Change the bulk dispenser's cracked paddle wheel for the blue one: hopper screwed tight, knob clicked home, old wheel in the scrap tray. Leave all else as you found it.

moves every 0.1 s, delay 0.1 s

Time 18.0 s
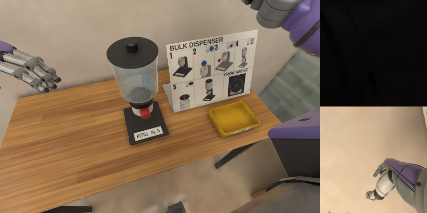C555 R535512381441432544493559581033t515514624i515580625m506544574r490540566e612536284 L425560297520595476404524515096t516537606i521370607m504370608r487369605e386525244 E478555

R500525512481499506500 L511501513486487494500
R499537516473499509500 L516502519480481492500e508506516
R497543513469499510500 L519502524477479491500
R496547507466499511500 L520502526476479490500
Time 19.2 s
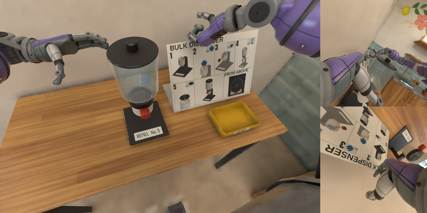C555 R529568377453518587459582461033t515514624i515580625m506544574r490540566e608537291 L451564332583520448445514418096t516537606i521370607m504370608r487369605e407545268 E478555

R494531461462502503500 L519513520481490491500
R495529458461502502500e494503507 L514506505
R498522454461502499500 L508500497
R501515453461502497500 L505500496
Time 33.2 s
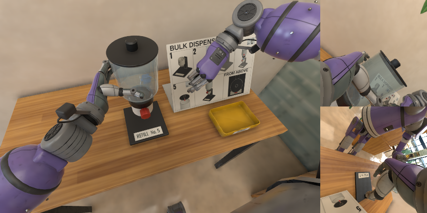C555 R528589336460589521455500411033t515514624i515580625m506544574r490540566e604542295 L479567324592500540540500408096t515536606i521370607m504370608r488369605e396575228 E478555

L492500513500537500500
L493499513500536500500e497451550
L496499513500536501500e514467553
L500501512500536502500t500496504i500504504m500504504r500505504
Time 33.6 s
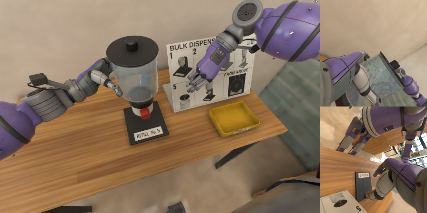C555 R528589336460589521455500411033t515514624i515580625m506544574r490540566e604542295 L477567326599499486486501401096t515536606i521370607m504370608r488369605e393555248 E478555

L504500510500535502500t500491508i500510508m500509508r500510508
L507500507500532501500t500488510i500512510m500512510r500513510
L506500503500521500500t500490507i500512509m500512509r500512509
L504500499501510500500t500493504i500512508m500513508r500512508
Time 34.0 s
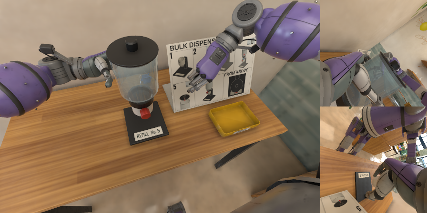C555 R528590336460589520455500411033t515514624i515580625m506544574r490540566e603542295 L478567328581500441441500419096t515527615i521380615m504380617r488380613e410551268 E478555

L502500498t500495502i500510506m500508505r500510506
Lt500496502i500500499m500500499r500500499
Lt500496502
Lt500494503
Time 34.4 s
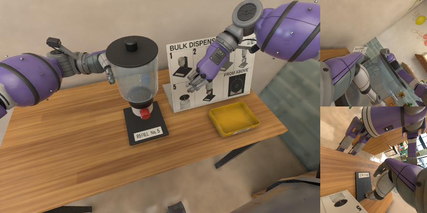C555 R528590336460589520455500411033t515514624i515580625m506544574r490540566e603542295 L479567328578500437437500422096t515520619i521383618m504383620r488384617e412551269 E478555

Li500506503m500505502r500501501
Lt500489503i500515507m500511504r500503501
L500500499500499500500t501477504i499522508m500515504r500505502
L499501496500490500500t501471504i499523507m500515503r500506502
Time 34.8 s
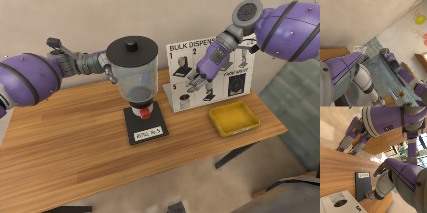C555 R528590336460589520455500411033t515514624i515580625m506544574r490540566e603542295 L479567328578500438438500422096t515516620i521384618m504383620r488383616e411551269 E478555

L498501492500478500500t502470505i499522507m500514503r500504502
L498500490500469500500t501469505r500503501
L499499489500466500500e460507448
L500500489500465500500r500503501e470513450
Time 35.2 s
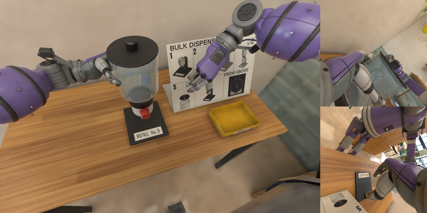C555 R528590336460589520455500411033t515514624i515580625m506544574r490540566e604542295 L479567327595500468468501405096t516516620i521385619m504385621r487385616e395553251 E478555

L502500489500466500500
L505500489499466500500
L507500490499467500500t500468505i500519506
L508501490500466500500
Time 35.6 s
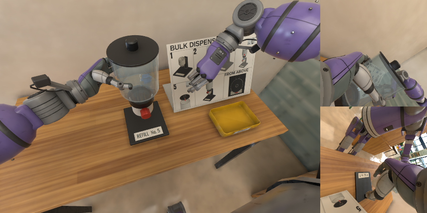C555 R528589335460589520455500411033t515514624i515580625m506544574r490540566e604541295 L479567326599500512512501401096t516516620i521386619m504386621r487385616e391563236 E478555

L509501491500466500500e553569467
L510500493500465499500t500470505i499522506m500513503r500503501e566562476
L511500495500465499500e578555483
L511500496500465499500e589547487
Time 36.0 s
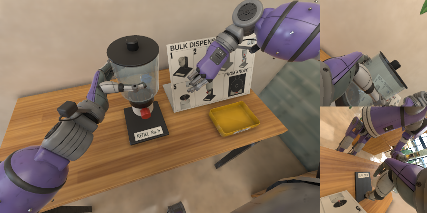C555 R528589336460589521455500411033t515514624i515580625m506544574r490540566e604542296 L480567324577500564564501423096t517516620i521386619m504385621r488385616e420597220 E478555

L511501498499465499500e587532495
L511501500499465499500e584518502
L511501501500465499500e579507509
L511501503500466499500e561498524
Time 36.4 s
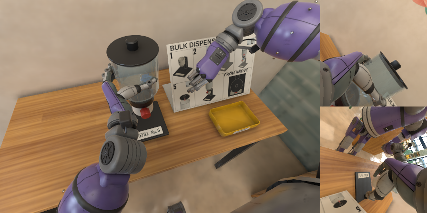C555 R528589336460589521455500411033t515514624i515580625m506544574r490540566e604542296 L481567324540500592592501460096t516516620i521386620m504386621r488386617e446606219 E478555

L510501505499466499500e544490540
L510501507499466499500e536483550
L509501508499465500500e533476554
L507500507500474500500t500486504i500510504m500506502r500501501e522478543
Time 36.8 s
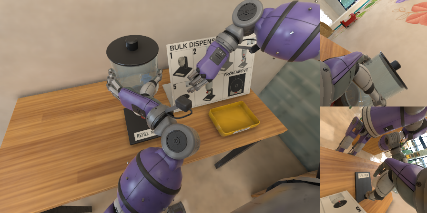C555 R528589336460589521455500411033t515514624i515580625m506544574r490540566e604542296 L483567324483500599599501517096t516516620i521386620m505386621r488386616e471600239 E478555

L503500505500489499500t500501500i501500500m500501500r501500500e507488522
L500500502t500502499i500500499m500500499r500499499e498495510
L500500500t500503498i500500499m500500499r500499499e494498507
L500501499499501500500t500502499i500499499m500499499r500498498e492499505
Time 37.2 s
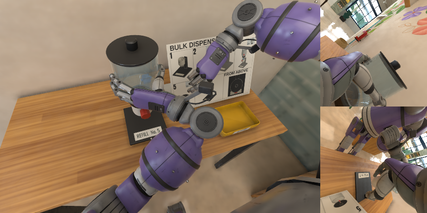C555 R528589336460589521455500411033t515514624i515580625m506544574r490540566e604542296 L484567324468499595595500532096t516518620i521384618m504384620r488384616e471596245 E478555

L500501498499503500500t500503498i500498498m500498498r500497498e489501503
L496500497500512499500t500510495i500492494m500493494r500491493e467503503
L491501497500526499500t501515490i500487489m500485487r500491493e444509493
L488501498499534500500t498513490i500488490m500488489r500491493e438514473
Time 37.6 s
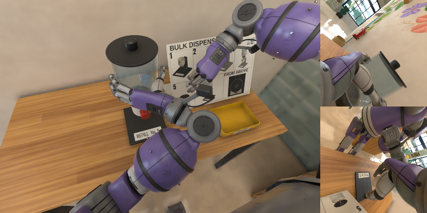C555 R528590336460589520455500411033t515514624i515580625m506544574r490540566e603542295 L484567323476500597597500524096t516522618i521381615m504380617r488380613e464597246 E478555

L488501498500537500500t498508492i500494495m500493494r500494495
L489499499501537500500m500499499r500496497
L489499502500538500500t500502498e417481480
L489500503500537500500m500501501e424474477
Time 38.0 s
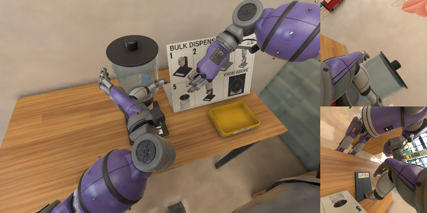C555 R528589336460589521455500411033t515514624i515580625m506544574r490540566e603542295 L481567323536500593593500464096t515536607i521370607m504369607r488370605e426597233 E478555

L489501504500537500500e438474471
L490501505500537500500e452474474
L491500507500537500500e456468489
L492499509500537500500e455453509
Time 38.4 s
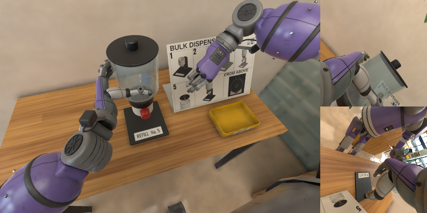C555 R528589336460589521455500411033t515514624i515580625m506544574r490540566e604542296 L480568323581500559559500419096t515536607i521370607m504370608r488370604e403585224 E478555

L492498510500536500500
L491498512501537500500
L492500513500536500500
L494499514500537501500e503453553
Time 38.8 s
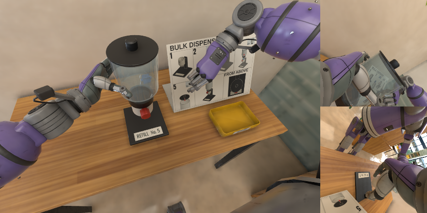C555 R528589336460589521455500411033t515514624i515580625m506544574r490540566e604542295 L479567325599499515515500401096t515536607i521370607m504370608r488370604e392566234 E478555

L498500513500537502500t500499500i500501501m500501500
L502501511500536502500t500494506i500507506m500506506r500506505
L505500509500534501500t500488510i500512510m500512510r500511510
L506500506500529501500i500513510m500512510r500511509
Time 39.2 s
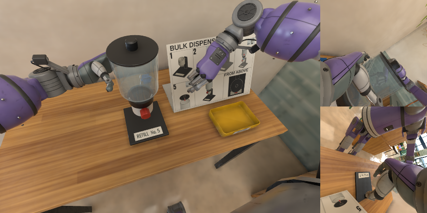C555 R528589336460589521455500411033t515514624i515580625m506544574r490540566e604542295 L477567328589499455455500411096t515533610i521373610m504373611r488372607e404551263 E478555

L505500501500516501500t500491506i500513509m500513509r500512509
L504499498500506500500t500494503i500513508m500513508r500513508
L501500498501502500500t500496502i500501500m500501500
L501500497t500496502r500500499
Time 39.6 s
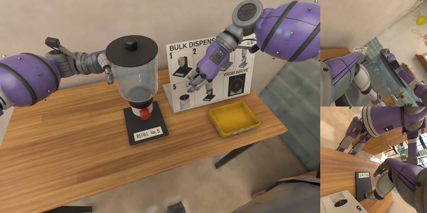C555 R528590336460589520455500411033t515514624i515580625m506544574r490540566e603542295 L479567328578500438438500422096t515522618i521383619m504384622r488385618e412550270 E478555

Lt500495503
Lt500495503i500503501m500503500r500503501
Lt500496500i500509504m500507502r500502501
Lt501484503i500517507m500511504r500504502
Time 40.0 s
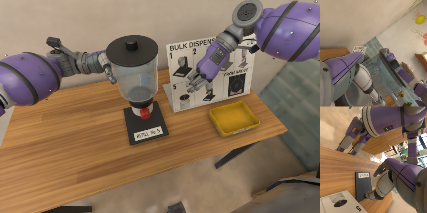C555 R528589336460589521455500411033t515514624i515580625m506544574r490540566e603542295 L479567328578500437437500422096t515516621i521382617m504382619r487383616e412550270 E478555

L499500497500496500500t501471504i499523507m500514503r500507502
L498500494500485500500t501471505i499522507m500513503
L497500492500474500500t501470505i499522507m500513503
L498500490500468499500t501469505r500504501
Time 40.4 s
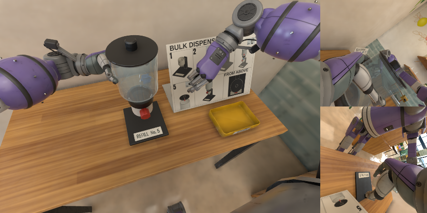C555 R528590336460589520455500411033t515514624i515580625m506544574r490540566e603542295 L479567328587500450450500413096t515515620i521386619m504385620r487386617e401551260 E478555

L499500489500466499500
L501499489500466500500
L503499489500465500500
L505500489500466500500t500467504i500519505m500511502r501502501
